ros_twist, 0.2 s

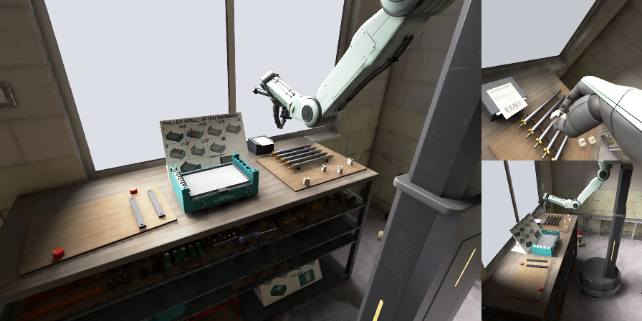R 728 -92 222, 0 -1 -100, 35 -94 1, 1, tips 20 43 148, 21 71 150, 8 54 76, -13 52 67. Base. Camera -350 574 633, 83 -34 -44, -38 -92 -1

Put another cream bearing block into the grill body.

twist: {linear: {x: -0.041, y: 0.200, z: -0.055}, angular: {x: 0.02, y: -0.02, z: -0.20}}
gripper: {position: 0.000}
thumb: {thumb_x: 0.000, thumb_y: 0.000, thumb_z: 0.000}
index: {index_x: 0.000, index_y: 0.000, index_z: 0.000}
middle: {middle_x: 0.000, middle_y: 0.000, middle_z: 0.000}
ring: {ring_x: 0.000, ring_y: 0.000, ring_z: 0.000}
cmd_vel: {linear: {x: 0.000, y: 0.000}, angular: {z: 0.00}}
